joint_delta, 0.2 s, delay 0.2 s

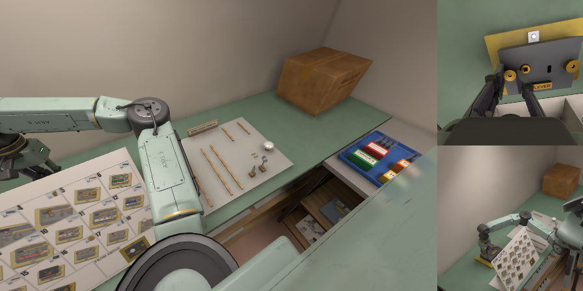R joints 13 98 -83 86 -83 97 -98, 717 283 83, 0 0 -100, -16 -99 0, 23. Torso joints 605. Base. Head -30 48. Camera 224 -39 533, 58 -34 -74, -50 -87 0

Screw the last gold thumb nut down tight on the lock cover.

R501514484500514487858484 B500500500
